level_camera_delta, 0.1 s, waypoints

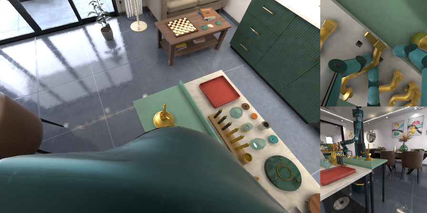R 309 897 12, 5 100 1, 56 -2 -83, 32, tips 0 -12 154, 38 22 152, -15 8 154. Base. Camera 1701, 0 89 46, 100 0 0

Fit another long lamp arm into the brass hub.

R510500504500501500497t500502498i501500500m502499499 B500500500
